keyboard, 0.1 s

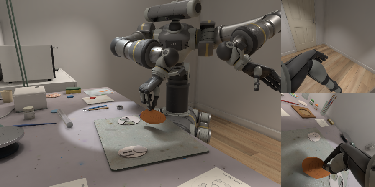R 35 231 723, 1 100 0, -83 1 -56, 0, tips 12 30 104, 14 43 105, 5 37 56, -8 35 50, -18 34 45. L 430 149 674, 6 72 -69, -100 1 -8, 81, tips 13 10 103, 18 -89 104, 3 -90 105, -11 -90 102, -24 -88 86. Camera 325, 0 24 97, 100 0 0

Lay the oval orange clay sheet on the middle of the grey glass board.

R> a5 f6 s3 i1 l1
